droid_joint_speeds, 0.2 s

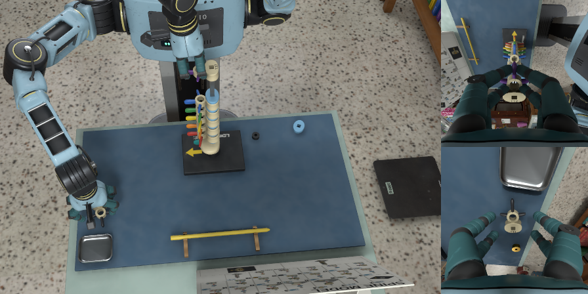R joints 110 36 -119 72 -67 85 -71, 550 -259 71, -11 -2 -99, 17 -99 0, 58, tips 19 -37 131, 19 37 131, -19 37 131, -19 -37 131. L joints 153 3 -114 69 -30 106 -123, 376 9 373, 0 12 -99, -100 -1 0, 3, tips 19 9 130, 19 -10 130, -19 -16 131, -19 16 131. Torso joints 615. Base. Camera 1106 1 1219, -53 5 -85, 8 100 1

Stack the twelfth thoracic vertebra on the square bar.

[0.00, 0.00, 0.00, 0.00, 0.00, 0.00, 0.00, 0.48, 0.000, 0.000, 0.000, 0.000, 0.000, 0.000, 0.000, 0.000, 0.000, 0.000, 0.000, 0.000, -0.03, 0.09, 0.00, 0.28, -0.04, -0.19, 0.09, 1.00, 0.000, 0.000, 0.000, 0.000, -0.007, 0.006, 0.000, -0.006, 0.005, 0.000, 0.005, 0.005, 0.000, 0.000, 0.000, 0.00]
